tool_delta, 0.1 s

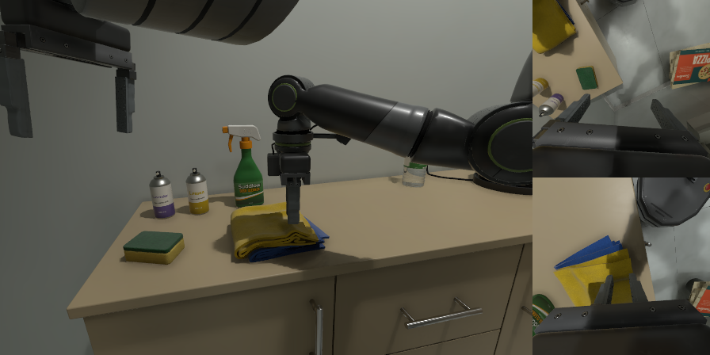R 41 208 453, -2 100 0, -1 0 -100, 28. L -226 20 324, -15 99 -4, -37 -9 -92, 110. Camera 286, -1 29 96, 100 4 0

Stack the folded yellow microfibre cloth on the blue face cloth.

R514495500499493493499 L500500500
